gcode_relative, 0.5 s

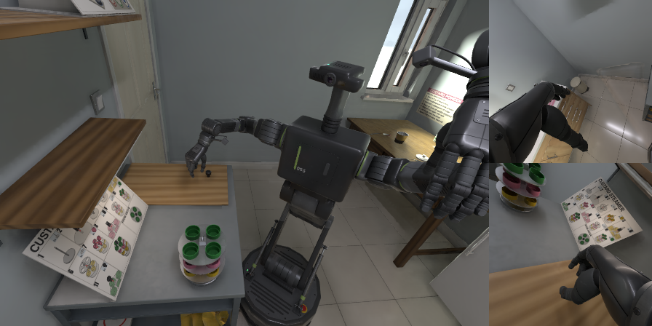R 218 -469 144, 1 0 -100, 100 -7 1, 26, tips 15 18 124, 15 75 125, 6 43 74, -10 40 66, -22 40 59. L 418 244 580, 0 0 -100, -100 0 0, 96, tips 15 12 123, 21 -106 124, 4 -106 125, -13 -107 122, -28 -104 102. Base. Camera 823 132 783, -72 -42 -56, -55 83 9

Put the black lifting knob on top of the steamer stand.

T1 G91 G1 X-79.7 Y-36.6 Z-20.3 A0.1 B0.1 C16.8 S26.2
T1 M100 (little) -0.1 -0.3 0.9
